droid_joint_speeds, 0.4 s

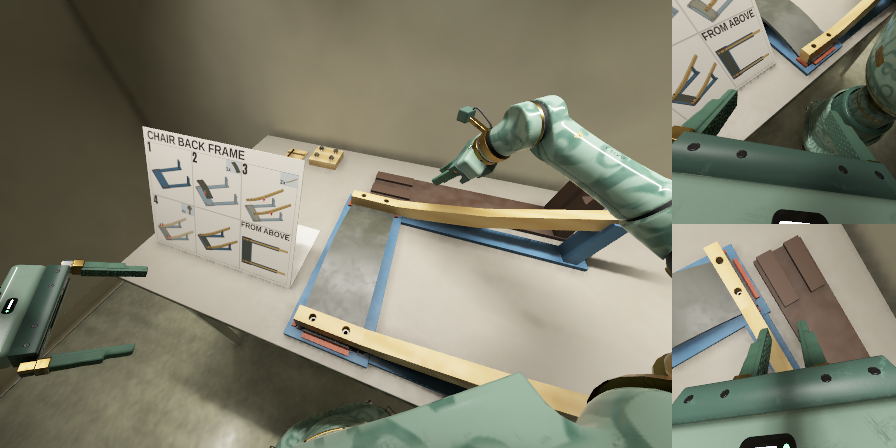R joints 49 68 -30 103 -132 85 -40, 560 -400 160, 51 17 -84, 58 -79 19, 34. L joints 2 58 15 127 -100 95 -87, 369 251 172, 11 -79 -61, -99 -6 -11, 110. Torso joints 279. Base. Head -14 49. Camera 168 -20 511, 64 -16 -75, -25 -97 0

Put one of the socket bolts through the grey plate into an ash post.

[0.00, 0.00, 0.00, 0.00, 0.00, 0.00, 0.00, 0.69, 0.00, 0.00, 0.00, 0.00, 0.00, 0.00, 0.00, 0.00, 0.000, 0.114, -0.103, 0.575, 0.00, 0.00]
